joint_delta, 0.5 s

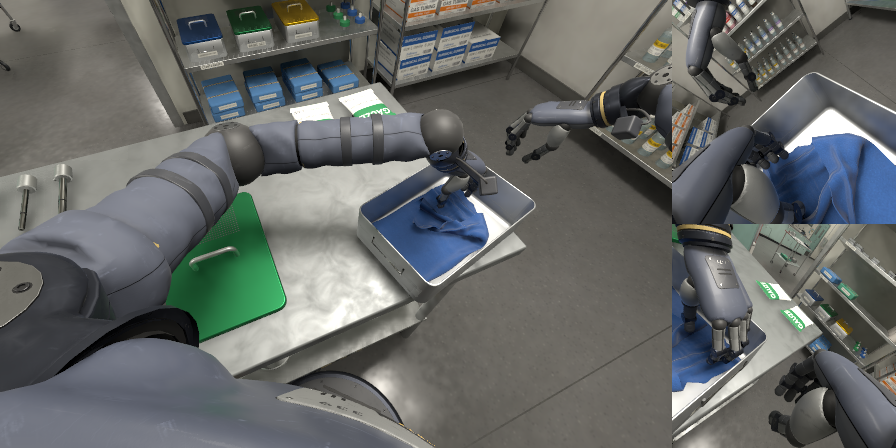R joints 79 25 -74 42 -68 69 120, 698 -158 101, -1 10 -99, 34 93 9, 18, tips 15 30 124, 21 63 126, 4 64 125, -13 64 121, -27 66 109. L joints 68 16 -77 87 49 -63 32, 578 -59 45, 0 0 -100, -78 63 0, 56, tips 15 -14 125, 21 -83 126, 4 -87 125, -12 -85 122, -28 -87 110. Torso joints 739. Camera 117 26 538, 51 21 -83, 38 -93 0

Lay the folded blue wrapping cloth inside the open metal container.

R500501500502500499501501t500500501m500500500r500500501l500500500 L513508517568460409625503t500505499i500499500m500503500r500500500l501500500
